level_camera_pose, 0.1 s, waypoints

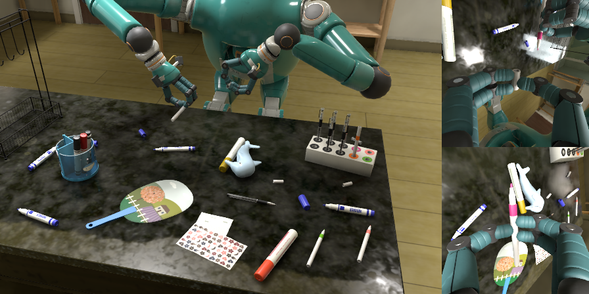R -96 648 1157, 55 82 -13, 67 -53 -52, 3, tips 0 -11 128, 12 8 130, -12 8 130. L 22 608 1213, -69 71 15, -69 -70 16, 4, tips 0 11 128, 12 -10 129, -12 -10 129. Base. Camera 1277, 0 57 82, 100 0 0
R476662539555582487567447448003t500500500i500500500m500500500 L506652553431571515431430516004t500500500i500500500m500500500 B500500500

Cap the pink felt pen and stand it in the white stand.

R499653532567572485569431479000t500514491i500488493m500488493 L505652552431571515431429516000t500488491i500510494m500510494 B501500500
